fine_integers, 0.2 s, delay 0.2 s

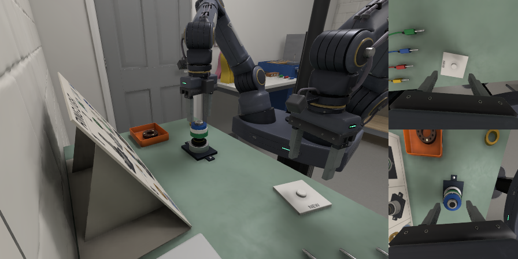R 461 -121 1007, 0 0 -100, -100 0 0, 63. L 444 204 980, 0 1 -100, -35 -94 0, 75. Base. Camera 875 302 1223, -62 -67 -41, -73 68 0
46136,-12053,100719,22170,-22247,20,6273,44377,20381,98005,-30864,5602,27,7487,0,0,0

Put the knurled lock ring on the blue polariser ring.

42451,-16603,101134,22169,-22231,20,6273,44377,20379,98009,-30863,5601,23,7488,7,3,1
